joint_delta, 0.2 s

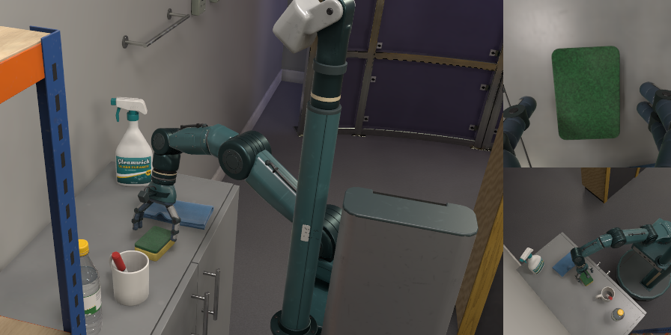R joints -69 3 56 54 17 75 -19, 222 548 854, -28 5 -96, 18 98 0, 88, tips 0 -52 122, 10 51 123, -10 51 123. Torso joints 598. Camera -889 95 1695, 86 17 -48, 24 -97 7

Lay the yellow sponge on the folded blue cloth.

R500498515529504456488499t500500500i500500500m500500500
